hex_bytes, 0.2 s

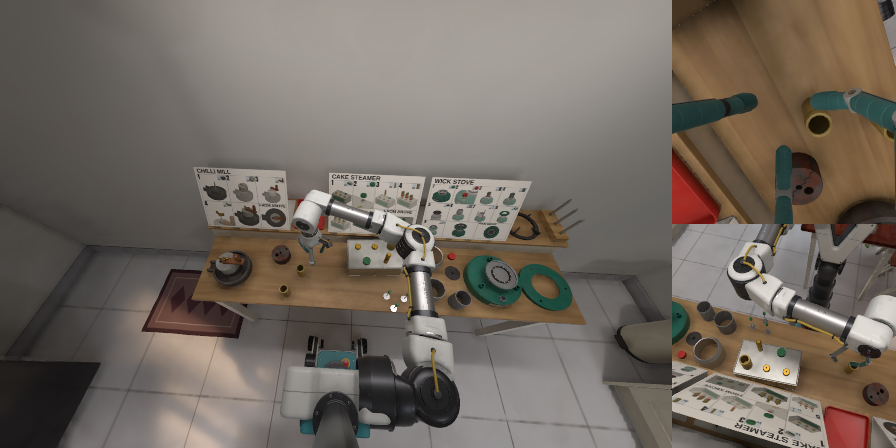R -97 893 409, 0 100 0, -86 0 -50, 53, tips 0 -33 199, 29 16 199, -29 16 199. Base. Camera 1078, 0 84 54, 100 0 0

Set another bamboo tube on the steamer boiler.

78499793F800800800B25800800800800800800800800800800800800
